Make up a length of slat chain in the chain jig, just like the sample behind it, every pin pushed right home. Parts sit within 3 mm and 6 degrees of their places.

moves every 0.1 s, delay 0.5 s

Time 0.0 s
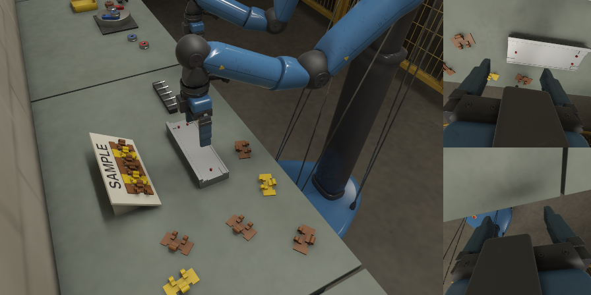C545 R473669555500600500458500591094e550634549 L487649412500600500458500591094e560613433

hold
B502500499
B507502498
B513503497
B519505495
B524506493
B527507492
L499501499 B529506492
B530507492
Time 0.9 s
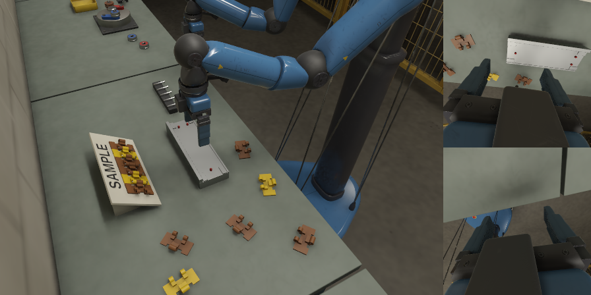C545 R472669554500600500458500591094e547634548 L484648411500600500458500591094e557613432

B529507492
B527506492
R501499500 B523505493
B518505495
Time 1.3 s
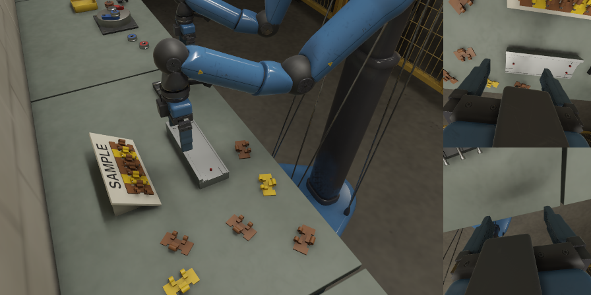C545 R463669549500600500460500592094e539634542 L472649406500600500460500592094e546613425

B512503497
B506501498
hold
hold
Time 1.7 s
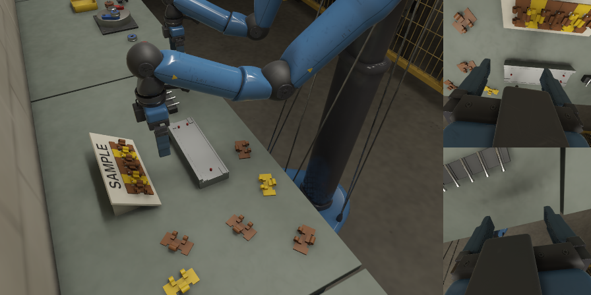C545 R454669545500600500462500593094e530634536 L460649402500600500462500593094e534613420

hold
hold
hold
hold
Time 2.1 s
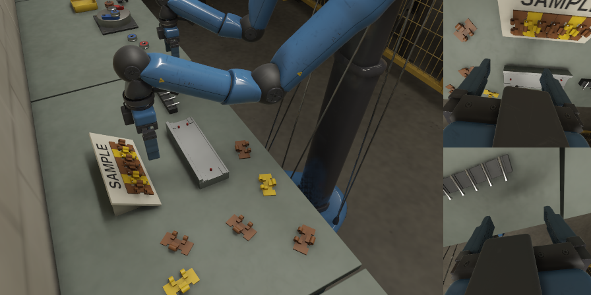C545 R451669544500600500463500593094e528634535 L456649400500600500463500593094e531613418

hold
hold
R509500489500501500464 L513507502500501500464
R518502475500502500500 L525515502500503500500
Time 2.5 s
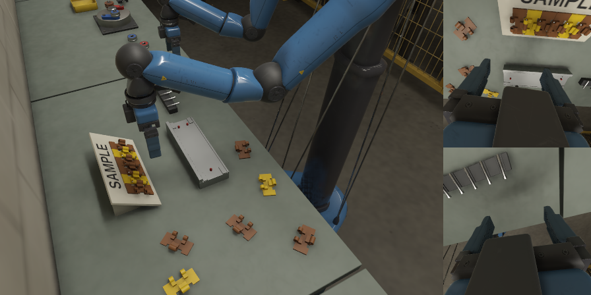C545 R452669544500600500463500593094e528634535 L457649401500600500463500593094e531613418

R525503464500502500500 L531519501500504500500
R530503458500503500500 L532519501500503500500
R532504456 L532520501500503500500
R532504456499502500500 L532519502500503500500
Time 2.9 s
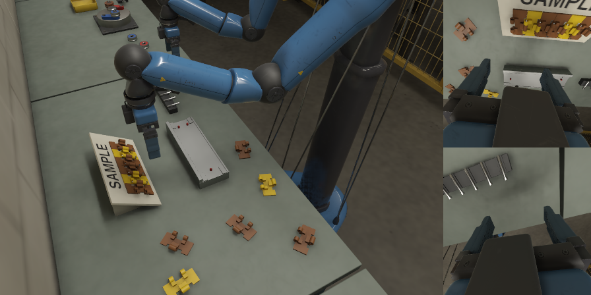C545 R454670541500600500464500593094e529634534 L460651401500600500464500593094e533615418

R531505456499503500500 L531520503500503500500
R531505456 L531520503500503500500
R531504455499502499500 L532519503500503499500
R531504455499503499500 L532518502500503499500
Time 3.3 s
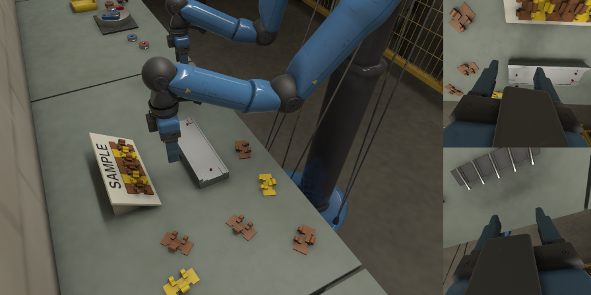C545 R466671525500600501467499594058e542637531 L472659402500600500469500595058e546625421

R531504455499503500500 L533516502500504500500
R531504455499502500500 L534515502500504500500
R531505455499502500500 L535513502500503500500
R531506455499503499500 L535511503500503500500
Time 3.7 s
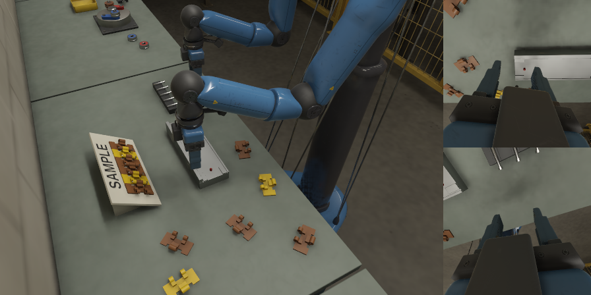C545 R480673505500600500470499595058e552637532 L486667403500600500473500596058e561631423

R531508456 L535510503500503500500
R530510456499502499500 L535510502500503499500
R529513456499503500500 L534512502500503499500
R529516456500503500500 L534515502500503500500
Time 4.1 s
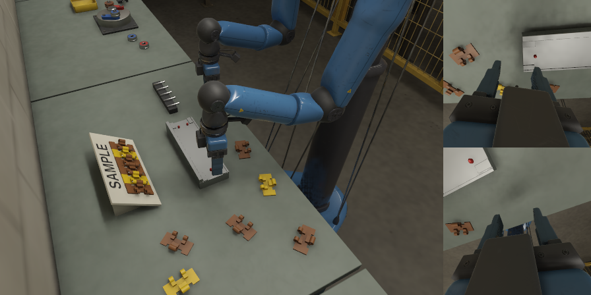C545 R494675486499600500474499597058e554637535 L501674404499600500478500598058e576636427

R529519457 L533517502500503500500
R528520459499502499500 L532518502500503500500
R524518465499503499500 L530519503500503500500
R518514472 L526518502500503500500
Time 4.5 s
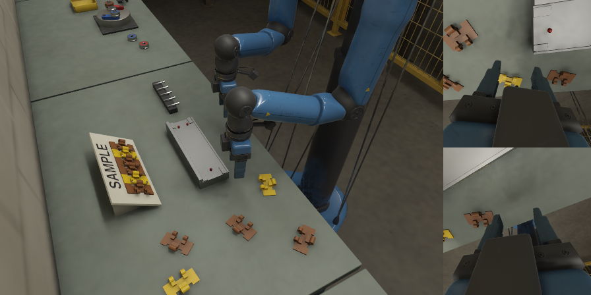C545 R508680467499600500478499598058e551637532 L517679406500600500483500599058e591637432

R510510484499501500500 L515513501
R503506495 L505508501
hold
R499501500
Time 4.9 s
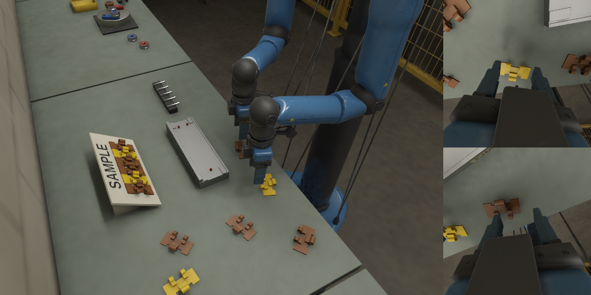C545 R520688450500600501481499598058e548637524 L531687407500600500488500599058e605636438

hold
hold
R499507499
R498515498499501499500 L500500500
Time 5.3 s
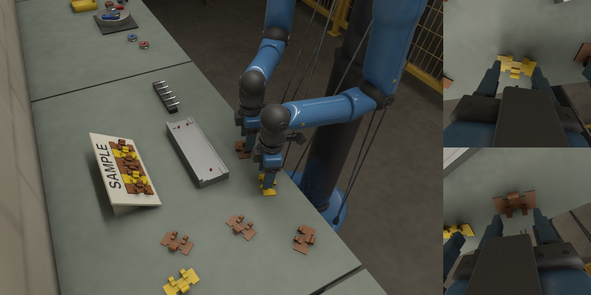C545 R523691446499600500482499598058e548636522 L535691408499600500489500599058e609635440

R498515498
R499511499500500500500
R500505500
hold
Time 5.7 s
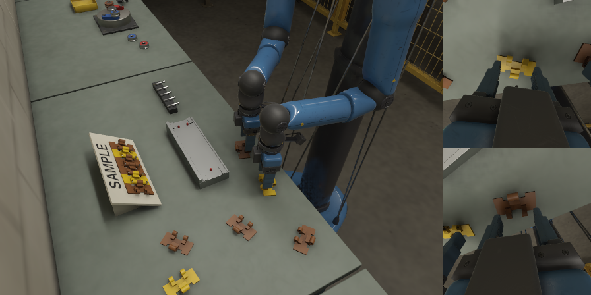C545 R523694446500600500482500598058e547636522 L535691408500600500489500599058e609635439

hold
hold
R500500501500500500460 L504491490
R500500500500500500460 L508483480
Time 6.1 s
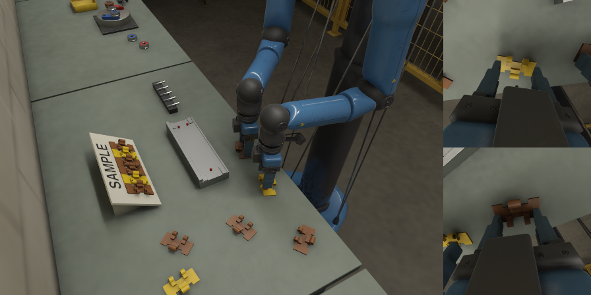C545 R522698445500600500483500599058e547636521 L535691408500600500489500599058e609635439

R500500500500500500460 L510482475
L511485474
R500500500500500500460 L512486474
R500500500500500500460 L511487475
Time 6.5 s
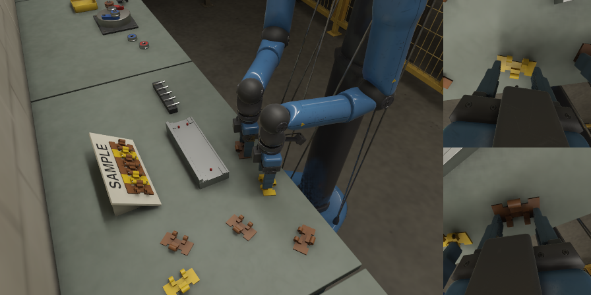C545 R522698445500600500483500599058e547636521 L536690406500600500489500599058e608635440

R500500500500500500490 L506492484
R500498500500500500490
R500491500500500500490
R499484500500501500500
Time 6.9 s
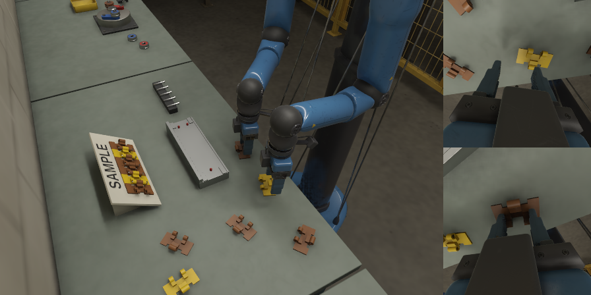C545 R522698445500600500483500599042e547636521 L541683395499600501489499599058e604635442

R495483496500508500500
R490485491500515500500
R487488489500518500500
R486490489500518500500
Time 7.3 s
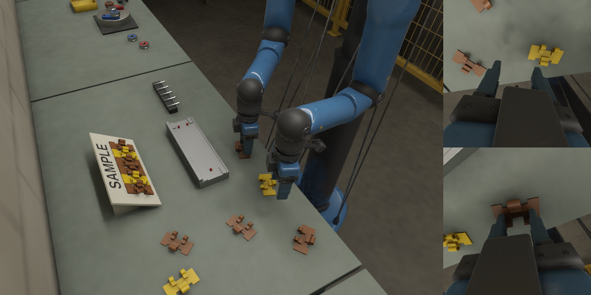C545 R522696445500600500483500599042e547636521 L542681391500600500489500599058e603636442

R486491489500518500500
R485491488500518500500
R485492489500518500500
R485493488500518500500
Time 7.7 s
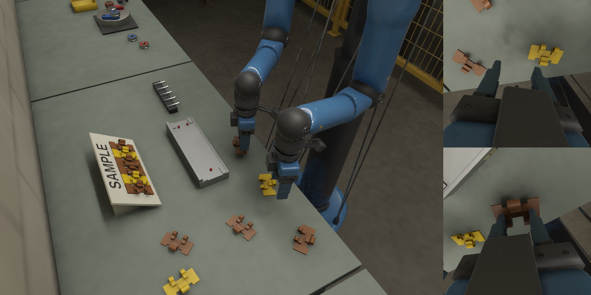C545 R518689442500600499502501600042e545636517 L543681391500600500489500599058e603636442

R485494488500517501500
R484495488500517501500
R484496487500518500500
R484497487500518500500
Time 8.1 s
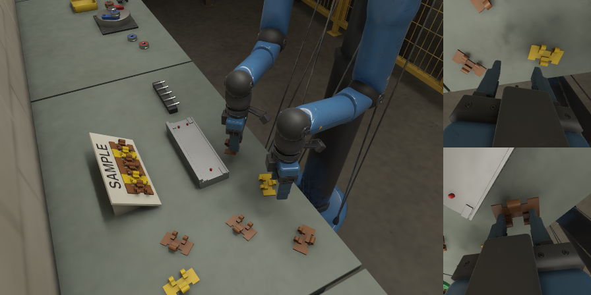C545 R512686437501600500530500596042e542634511 L542681391500600500489500599058e603636442

R484498488500518500500
R485498487500518500500
R485498487500518500500
R484498488500517501500
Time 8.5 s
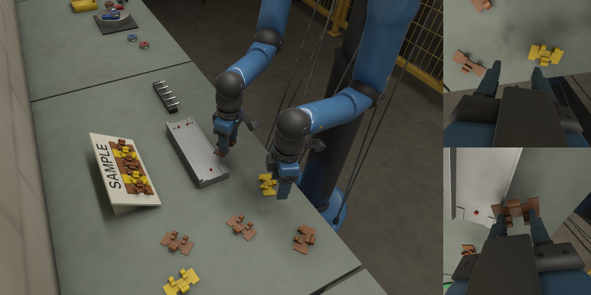C545 R505684431500600500554500584042e538632504 L542681391500600500489500599058e603636442

R484498488499517501500
R485499488499517500500
R491504493500510500500
R497508498500503500500
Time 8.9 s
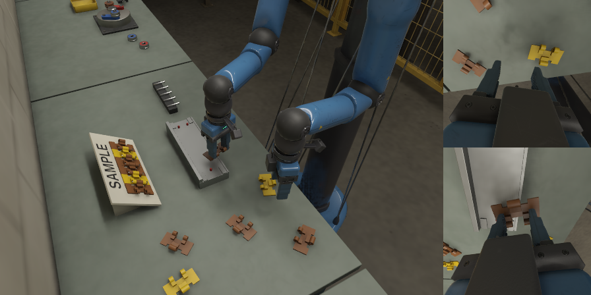C545 R498683425500600500576499565042e533628497 L542681391500600500489500599058e603636442

R501506500
hold
hold
R500500500
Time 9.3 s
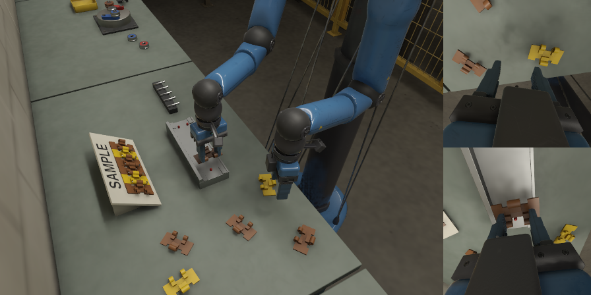C545 R492684421500600500588500547042e529625491 L542681391500600500489500599058e603636442

hold
R499500499
R498501498
R498504499
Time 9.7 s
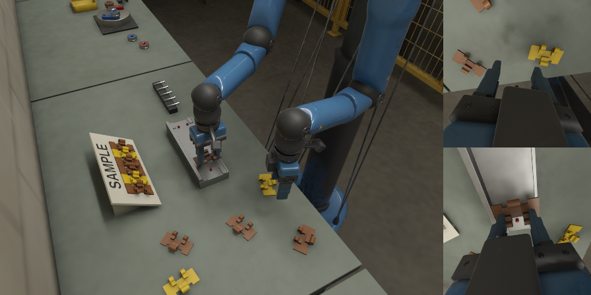C545 R492685421500600500588500547042e530625492 L543681391500600500489500599058e603636442

R499506499
R500505498
R500503496
R501504495
R502506493499500500500
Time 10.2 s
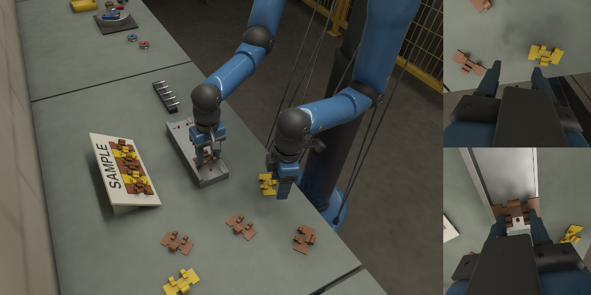C545 R492686420500600500588500547042e529624491 L542681391500600500489500599058e603636442

R503506493
R502504494
R501502497
hold
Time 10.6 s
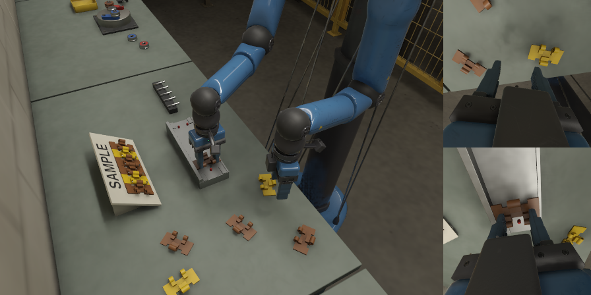C545 R492688419500600500588500547042e529623489 L543681391500600500489500599058e603636442

R500501499500500500500
hold
R500501500500500500515 L499501501
L494504511
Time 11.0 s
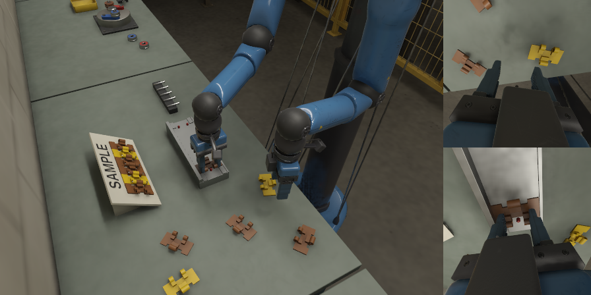C545 R493690417500600500589500546042e529623488 L543681391500600500489500599058e603636442

L490507522500501499500
L489510527
L489513526
L489516524
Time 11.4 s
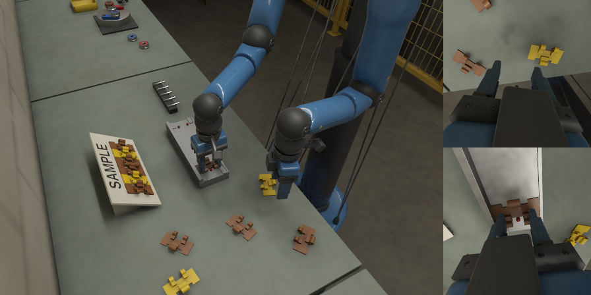C545 R493690417500600500589500546042e529623488 L542681391500600500489500599058e603636442

L490518521
L495513513
R500498500 L499507504
R500490500 L500503500
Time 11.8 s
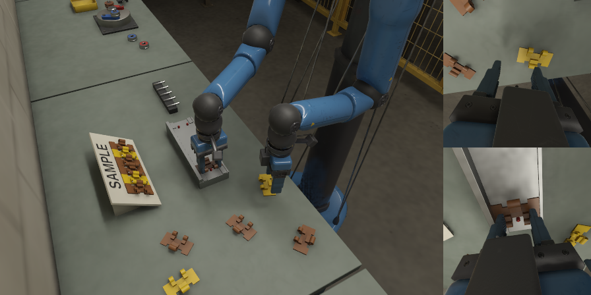C545 R493690416500600500589500546057e529623488 L538684400501600500490500600058e606635440

R499483502500499500500
R495485515500492500500
R491489529500485500500
R489494536500482500500
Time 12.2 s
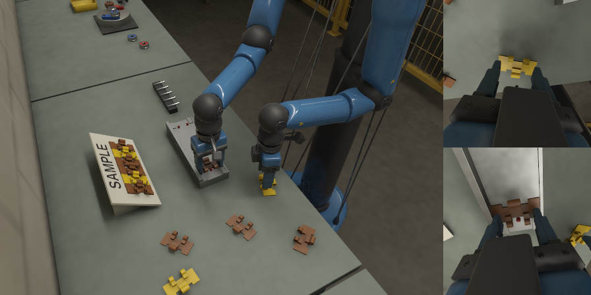C545 R493690416500600500589500546057e529623488 L535691407501600500490500600058e608635439

R487497537500481500500
R487499536501481500500
R488500536501482500500
R488501536501482500500
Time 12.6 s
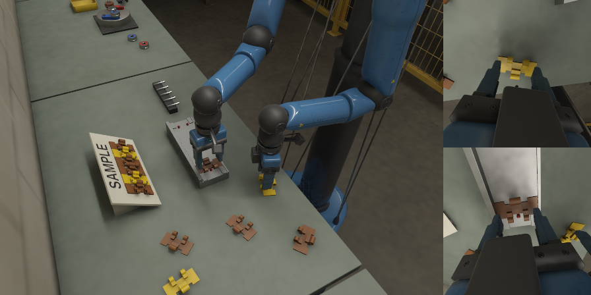C545 R492684421500600499584500554057e530626493 L535691407500600500490500600058e608635439

R488500536500482500500
R488500536500482500500
R488500536501481500500
R488500536501481500500
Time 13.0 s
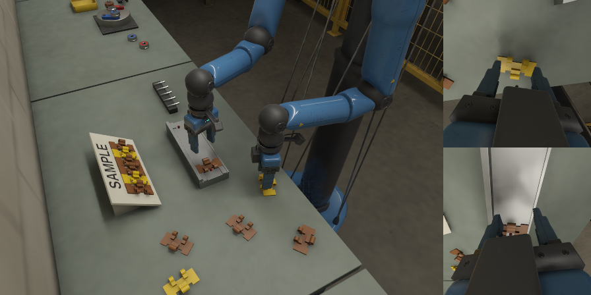C545 R485683439500600499563501578057e531631504 L535691407500600500490500600058e608635439

R488500536500482500500
R487500535500482500500
R488500535501482501500
R488500536501482501500
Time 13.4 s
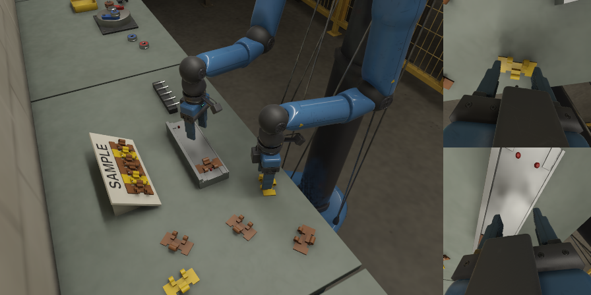C545 R480683453500600499542501591057e533633513 L535691407500600500490500600058e608635439

R488500536501481500500
R488501536501481500500
R488501536500482500500
R488503535500482500500
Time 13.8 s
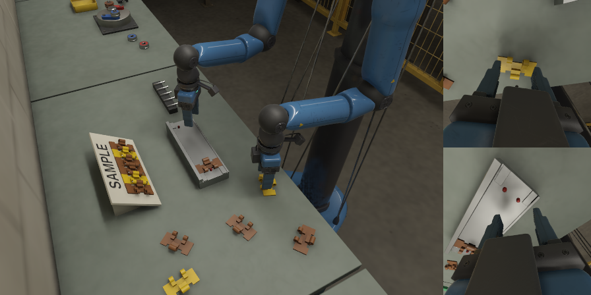C545 R474683469501600499515501599057e536635520 L535691407500600500490500600058e608635439

R488507534501481500500
R489512531501481501500
R491515526500483501500
R495512515500490500500
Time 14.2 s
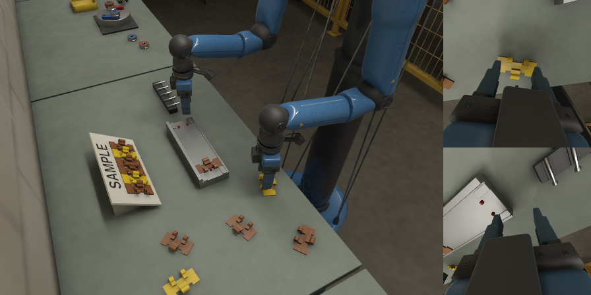C545 R469684485500600500486500599057e537636525 L535691407500600500490500600058e608635439

R499507505
R500503500
hold
hold
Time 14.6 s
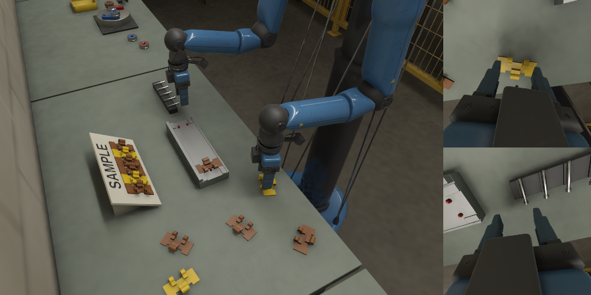C545 R463688499500600500459500591057e538636527 L535691407500600500490500600058e608635439

hold
L500508501
L499516501500500501500
L499515500
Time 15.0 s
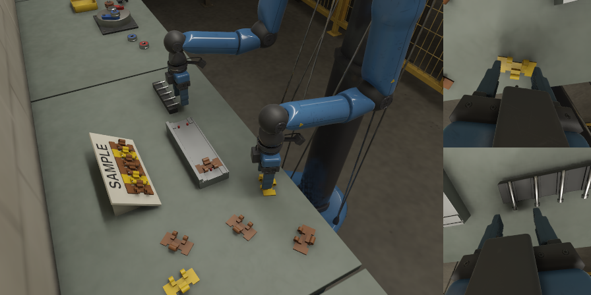C545 R462691501500600500454500589057e538636527 L535691407500600500490500600058e608635439

L500510500
L501505500
hold
L500500500
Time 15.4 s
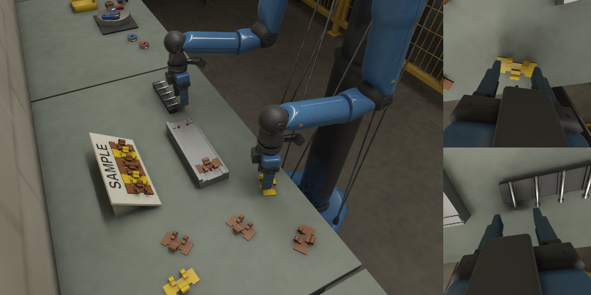C545 R462691501500600500454500589057e538636527 L535694407500600500490500600058e608635439

hold
L500500500500500500460
L500500500500500500460
L500500500500500500460
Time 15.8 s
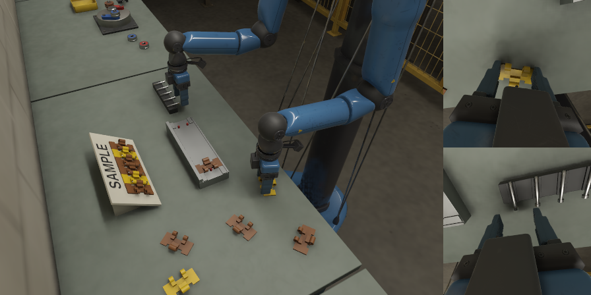C545 R462690501500600500454500589057e538636527 L535698407500600500490500600058e608635439

hold
L500499500500500500460
L500499500500500500490
L500498500500500500490
L500491500500500500490
L499484501500498500500
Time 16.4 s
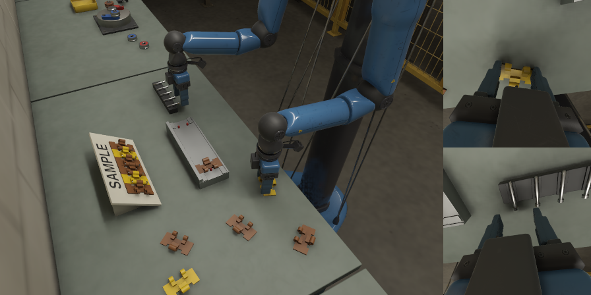C545 R462690501500600500454500589057e538636527 L534698407500600500490500600043e608635439

L497483502500492500500
L493484504500486500500
L490486505500482500500
L488487505500482500500
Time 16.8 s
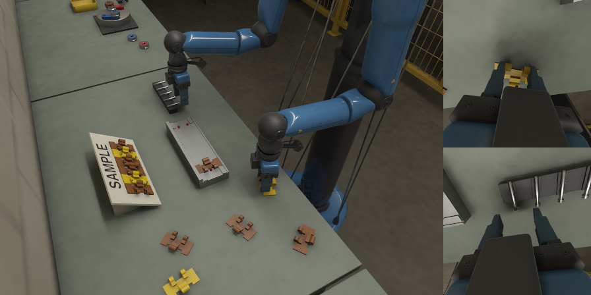C545 R462690501500600500454500589057e538636527 L534696407500600500490500600043e608635439

L487489506500482500500
L487490507500482500500
L486491507501482500500
L486492507501482500500
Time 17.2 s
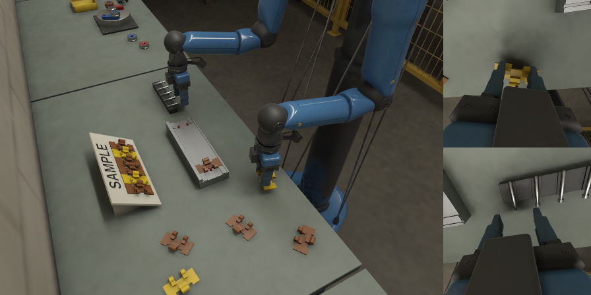C545 R462690501500600500454500589057e538636527 L532689409499600500471500596043e606635438

L485494507500483500500
L485495507500483500500
L484496508501482500500
L484497508501482500500
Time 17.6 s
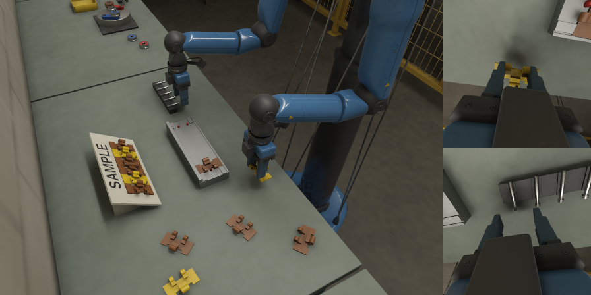C545 R462690501500600500454500589057e538636527 L526685411500600499449500586043e602636435

L484498508500482500500
L485498507500482500500
L485499508500482501500
L484500508500483501500
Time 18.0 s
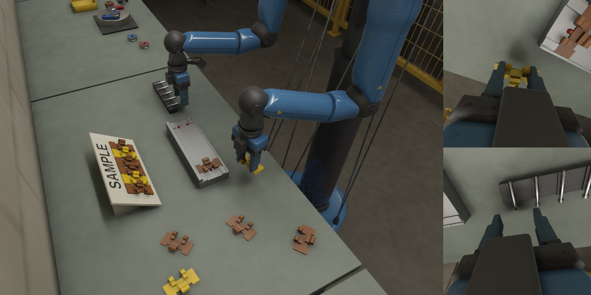C545 R462690501500600500454500589057e538636527 L520682414500600500427500569043e596637433

L484499508500483500500
L484499507500482500500
L484500508500482500500
L484500508501482500500
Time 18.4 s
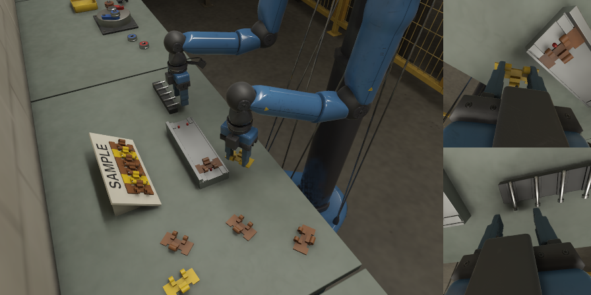C545 R462690501500600500454500589057e538636527 L513682418500600500411500546043e589637431

L484500508501482500500
L484500508500483501500
L484500508500483501500
L485501507500482500500
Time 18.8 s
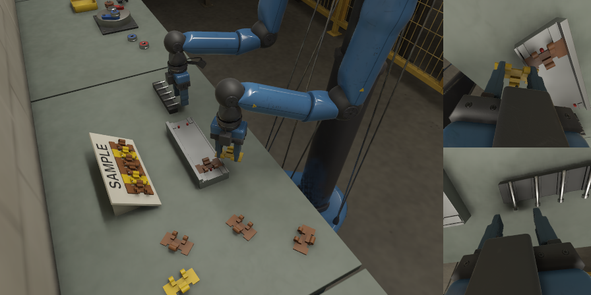C545 R462690501500600500454500589057e538636527 L504682421500600499401500516043e583637431

L484501508500482500500
L484502508500482500500
L485503507500482500500
L486505506500484501500
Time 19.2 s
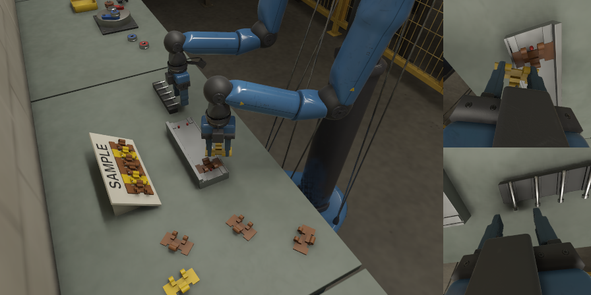C545 R462690501500600500454500589057e538636527 L498682424500600500400500492043e576636431

L492509504500490501500
L498510501
L501506500
hold
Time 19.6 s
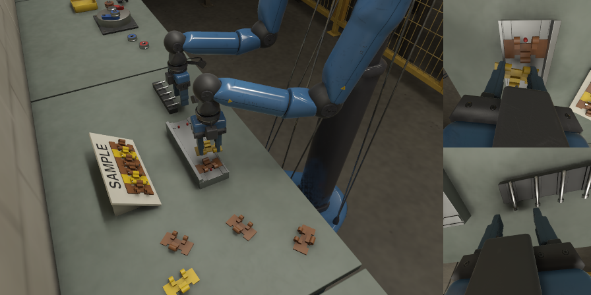C545 R462690501500600500454500589057e538636527 L491683428500600500406500465043e569634431

hold
hold
R500500500500500500466 L500500500
hold
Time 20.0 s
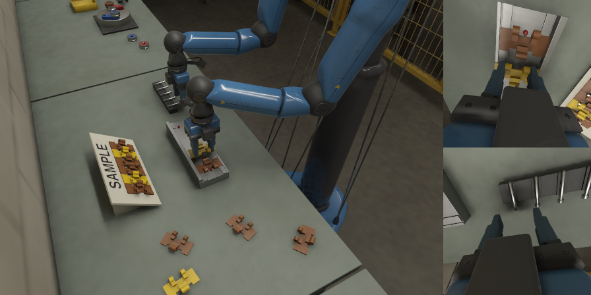C545 R462691501500600500454500589057e538636527 L488687429500600500411500454043e568634431

hold
hold
hold
hold
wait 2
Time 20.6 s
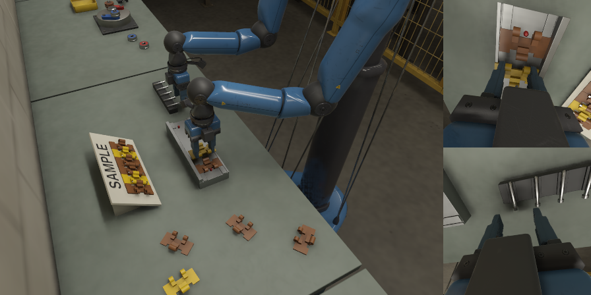C545 R462691501500600500454500589057e538636527 L488687429499600500411499454043e568634431

R500502500 L500501498
R499506500 L499502495500500499500
R499508499500499501500 L499504493
R500507499 L501506493
